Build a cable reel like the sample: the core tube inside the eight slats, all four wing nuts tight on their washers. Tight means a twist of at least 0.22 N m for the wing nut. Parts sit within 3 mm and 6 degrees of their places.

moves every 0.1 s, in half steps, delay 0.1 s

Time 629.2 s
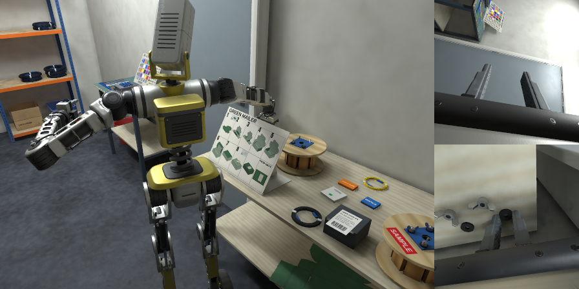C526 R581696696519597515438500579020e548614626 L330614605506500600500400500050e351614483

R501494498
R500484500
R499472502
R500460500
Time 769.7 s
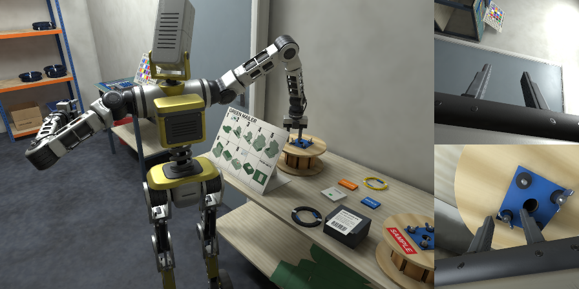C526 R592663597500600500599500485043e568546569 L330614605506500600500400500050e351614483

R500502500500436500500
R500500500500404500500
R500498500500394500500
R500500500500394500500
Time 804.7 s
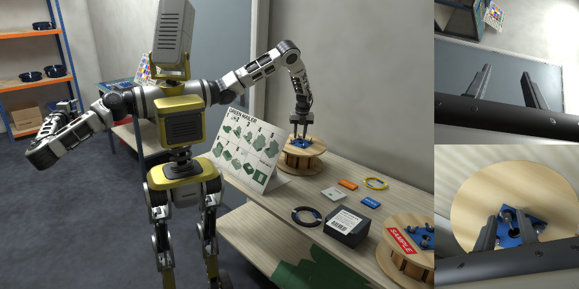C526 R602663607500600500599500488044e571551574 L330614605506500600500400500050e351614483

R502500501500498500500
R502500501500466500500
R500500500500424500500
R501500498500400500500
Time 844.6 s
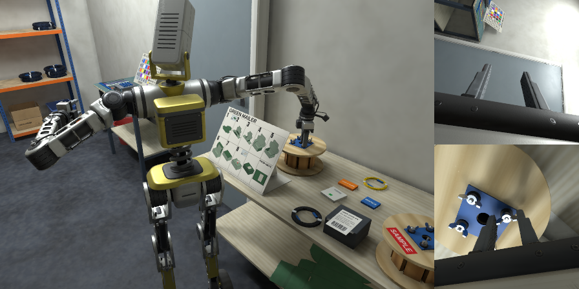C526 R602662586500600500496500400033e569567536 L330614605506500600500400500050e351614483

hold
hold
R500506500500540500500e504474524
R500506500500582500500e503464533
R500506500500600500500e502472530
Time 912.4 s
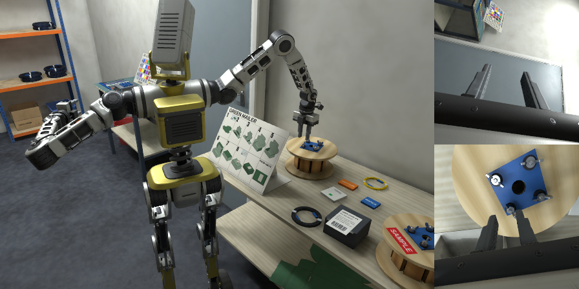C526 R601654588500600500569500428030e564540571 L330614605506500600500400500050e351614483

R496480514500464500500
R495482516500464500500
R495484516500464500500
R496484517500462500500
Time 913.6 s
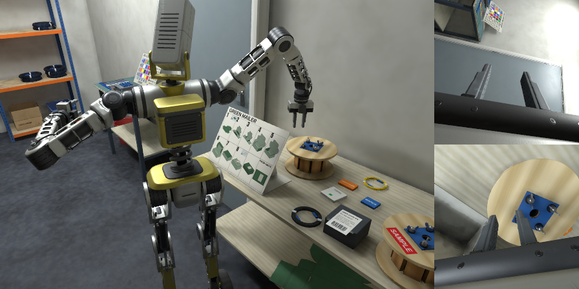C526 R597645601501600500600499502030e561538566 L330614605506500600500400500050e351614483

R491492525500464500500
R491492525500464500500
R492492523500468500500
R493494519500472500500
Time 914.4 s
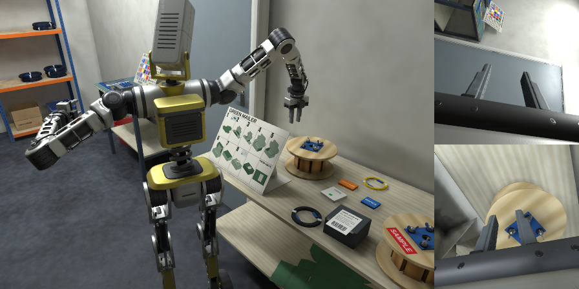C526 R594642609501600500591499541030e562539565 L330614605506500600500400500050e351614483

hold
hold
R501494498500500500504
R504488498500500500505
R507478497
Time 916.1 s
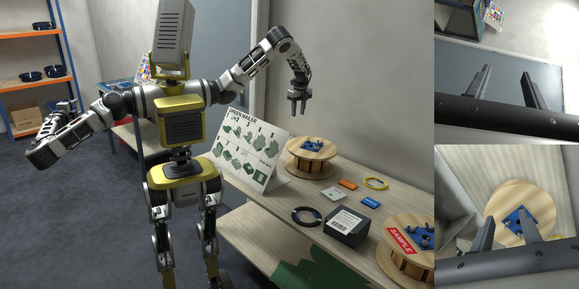C526 R597632608501600500591499542040e560537561 L330614605506500600500400500050e351614483

B500500499
B500500494
B499500485
B498500474
R501500498 L502500501 B498500463
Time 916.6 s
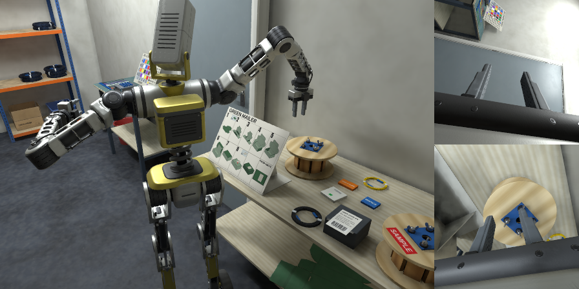C526 R598632605501600500592499540040e560537559 L331614608508500600500400500050e350614485

R502500497 B497500453
B497500445
R499500497 B496500437
L502500501 B496500431
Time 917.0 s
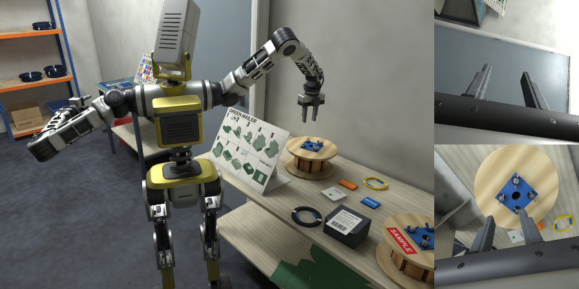C526 R606632585501600500596499528040e562537544 L342614623521500598500400500050e344614499

B495501426
R501500498 B495501422
B495500420
B495500420
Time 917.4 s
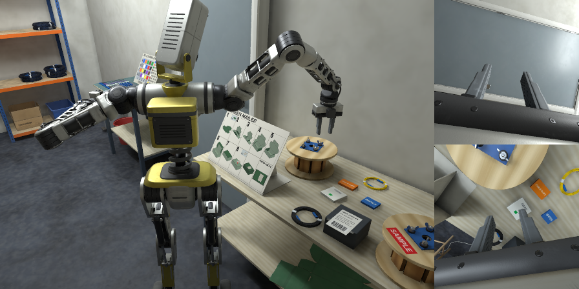C526 R613632549501600500600499506040e561537519 L364614645542500591500400500050e339614523

B495500421
B496501423
B496501428
B496500434
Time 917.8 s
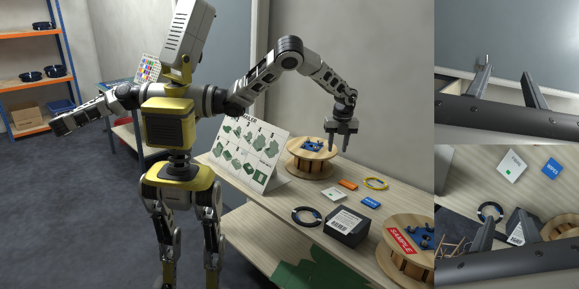C526 R612633510501600500598499482040e554537493 L393614662562500578500400500050e339614549

B496500441
R502500501 B497500448
R501500503 L497500501 B497500457
L497500501 B498500468
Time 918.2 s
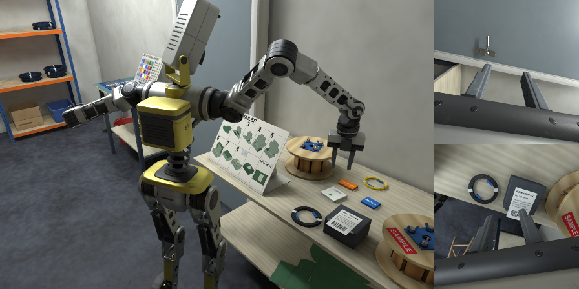C526 R605633481501600500594499465040e545537475 L416614670575500566500400500050e343614569

L498500499 B499500479
R501500503 B500500490
L497500501 B496500497
B486500500
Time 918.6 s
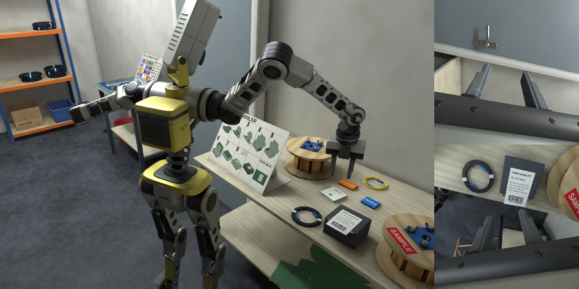C526 R601633471501600500591499458040e541537469 L426614672580500560500400500050e346614577

B472500501
B459500501
B449500500
B442500499
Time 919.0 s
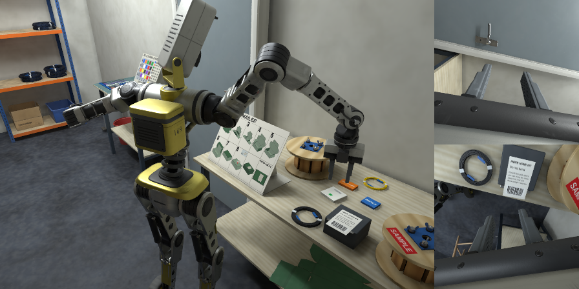C526 R596633463501600499591499459040e536537460 L420614663580500560500400500050e341614567

B438500500
B436500500
B437500500
B442500500
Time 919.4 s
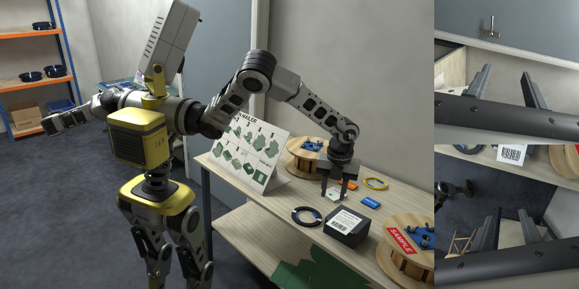C526 R583633440501600500591499459040e523537437 L407614640580500560500400500050e328614544

B449500501
B457500500
B468500500
B481500500
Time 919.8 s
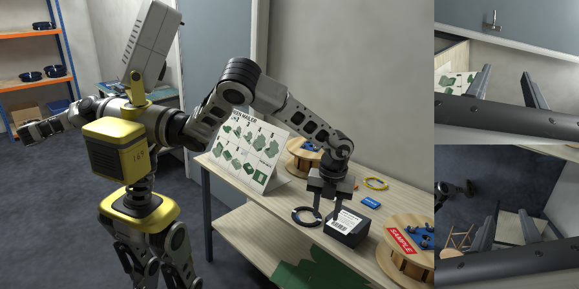C526 R572632420501600500591499459040e512537417 L396614620580500560500400500050e317614524

hold
hold
hold
hold
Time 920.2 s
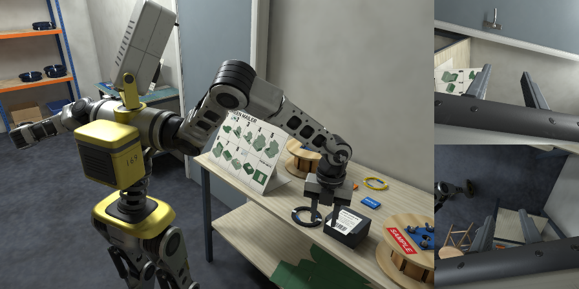C526 R570632416501600500591499459040e510537413 L394614616580500560500400500050e315614520

hold
hold
hold
hold
R503506499500498500500
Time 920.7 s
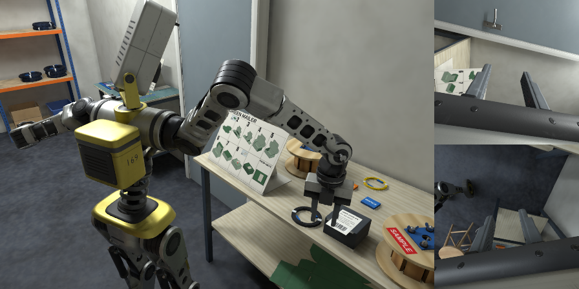C526 R570632416501600500591499459040e510537413 L394614616580500560500400500050e315614520

R511518502499494497500
R519534503499488494500e526512505
R527550506497482493500e537516509
R533566507497476491500e548524510
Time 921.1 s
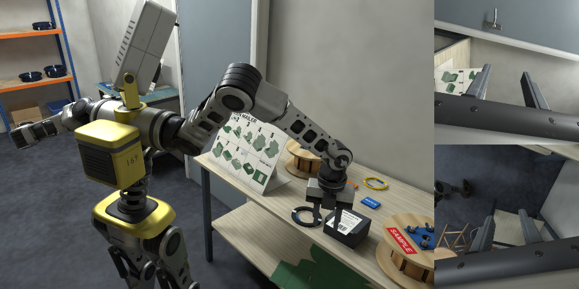C526 R573638416503600499593496464040e513538413 L394614616580500560500400500050e315614520

R536580511496470488500e556534510
R532594513494464487500e561542513
R528608516495460485500e564554515
R522618521498456484500e566564516
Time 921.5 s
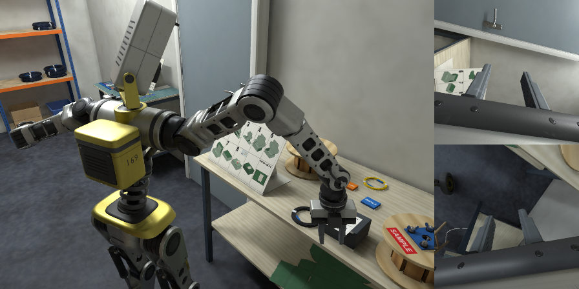C526 R580656419512599498598488488040e524545416 L394614616580500560500400500050e315614520

R510626525498454484500e566574516
R496628528500450486500e560582517
R478630534503448485500
R461628534504450483500
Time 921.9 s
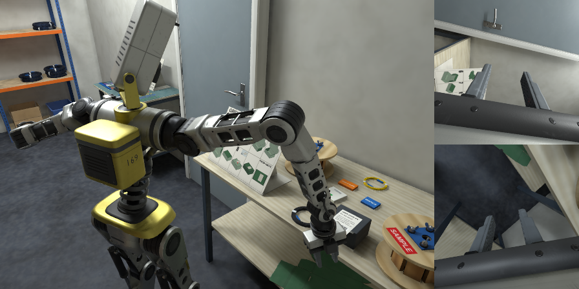C526 R581683424522597504595477522040e538561419 L394614616580500560500400500050e315614520

R446620536508452484500
R429610535510454485500
R420598539513456484500
R412584536513460484500
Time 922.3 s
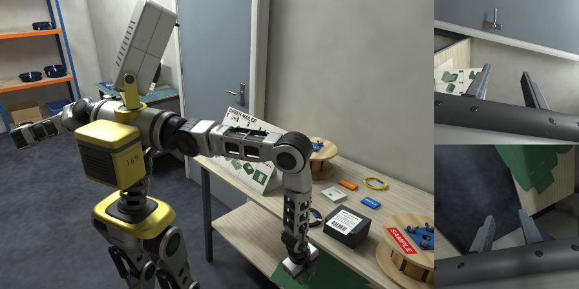C526 R568708432530594519578465552040e546582422 L394614616580500560500400500050e315614520

R409568534513466487500
R409554530515470488500
R416542527514476490500
R425530523513482491500
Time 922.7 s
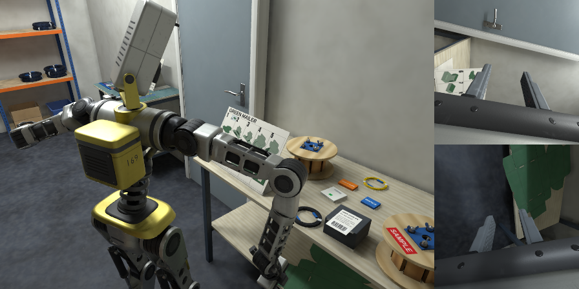C526 R549722439532588536559452565040e546601423 L394614616580500560500400500050e315614520

R439520518512486493500
R454512513508490495500
R471506508505494496500
R486504503
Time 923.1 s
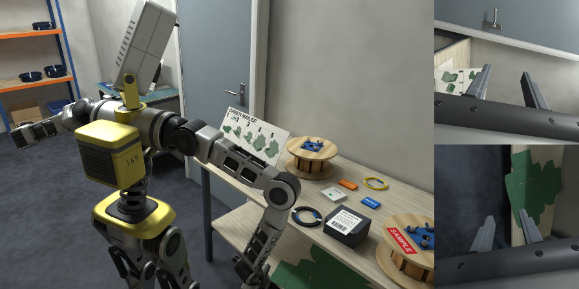C526 R537726443532583545550445566040e543612423 L394614616580500560500400500050e314614520

hold
hold
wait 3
R502498501
hold
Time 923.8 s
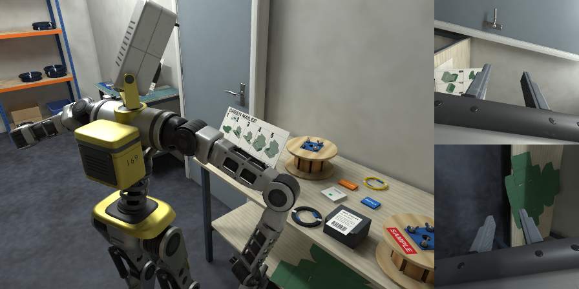C526 R536727443532583546550444566040e542613423 L394614616580500560500400500050e315614520

R502500501
hold
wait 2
R500506500 L500506500
R500516500e500516500 L500516500e500516500
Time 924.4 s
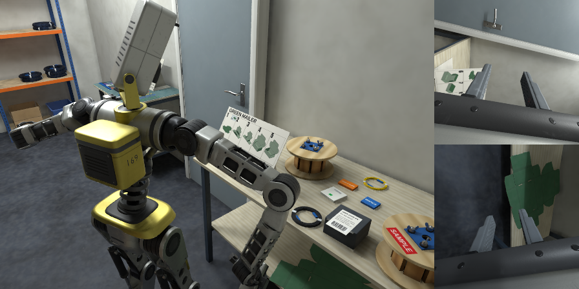C526 R536727443532583546550444566040e542613423 L394614616580500560500400500050e315614520

R500526500e500526500 L500526500e500528500
R500536500e500536500 L500536500e500536500
R500544500e497544501 L500544500e500542500
R497554501e497552501 L500554500e503550499
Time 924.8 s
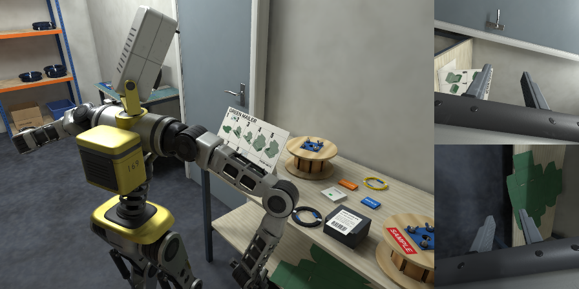C526 R536733443532583546550444566040e542618423 L394621616580500560500400500050e315619520

R498550499e497550501 L500550500e503548499
R500544500e500544500 L500544500e500542500
R502540501e500540500 L500542500e500540500
R502538501e500538500 L500538500e500540500
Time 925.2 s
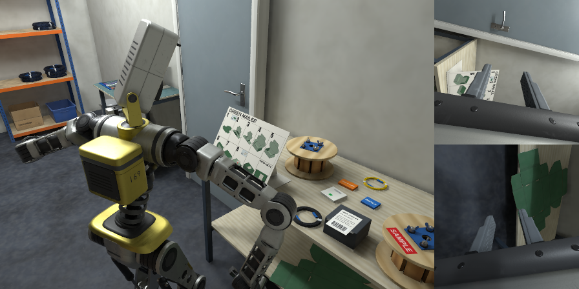C526 R536744443532583546550444566040e541629423 L394631616580500560500400500050e315629520

R501536498e500536500 L500536500e500538500
R499536497e500536500 L500536500e499536502
R500540500e500540500 L500540500e500538500
R499540502e500540500 L500540500e500540500
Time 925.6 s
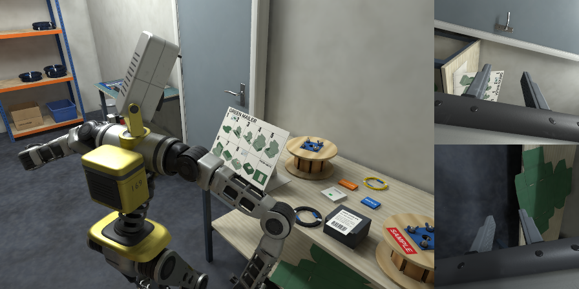C526 R536752443532583546550444566040e541637423 L394639616580500560500400500050e315637520

R500538500e500538500 L500538500e500540500
R500536500e500536500 L500536500e500538500
R500536500e500536500 L500536500e500536500
R500536500e500536500 L500536500e499536502
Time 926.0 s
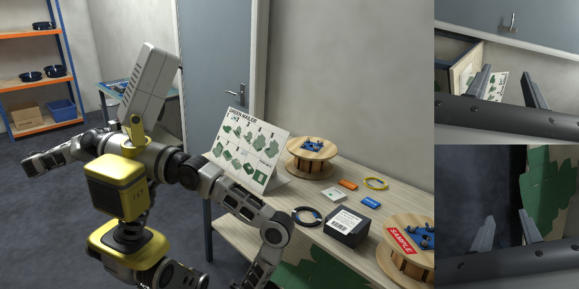C526 R536760443532583546550444566040e541645423 L394648616580500560500400500050e315646520

R500538500e500538500 L500538500e499538502
R500540500e500540500 L500540500e500540500
R500540500e500540500 L500540500e500538500
R500540500e500540500 L500540500e500538500
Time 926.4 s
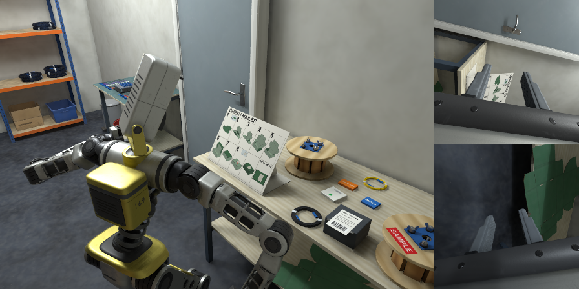C526 R536768443532583546550444566040e541654423 L394656616580500560500400500050e315654520

R500538500e500538500 L500538500e500538500
R500538500e500538500 L500538500e500538500
R500538500e500538500 L500538500e500538500
R500534500e503534499 L500534500e499536502
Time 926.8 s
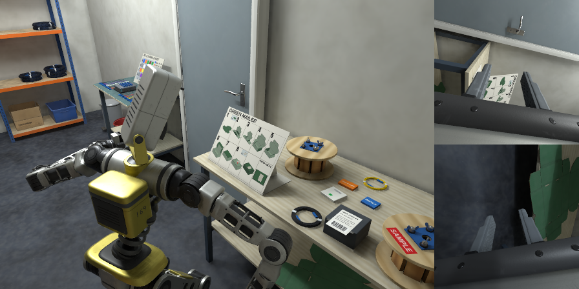C526 R536777443532583546550444566040e541662423 L394664616580500560500400500050e315662520

R500526500e506526499 L500526500e496530502
R500514500 L500514500e497518501
hold
hold
